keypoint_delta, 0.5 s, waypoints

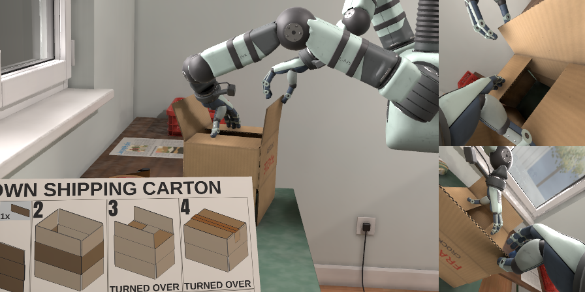R 158 233 1673, -20 98 6, -94 -21 27, 29, tips 13 18 104, 18 60 105, 3 60 105, -10 61 102. L 30 326 1607, 13 99 -4, -43 2 -90, 81, tips 13 31 88, 18 -110 89, 4 -111 91, -10 -111 87. Base. Camera 1274, 1 22 98, 100 -4 0

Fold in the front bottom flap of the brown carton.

R511497507499499500507502496t500503500i500497500m500497500r500497500 L495510502507500501498498505t499499502i500500501m500504502r500500500 B500500500
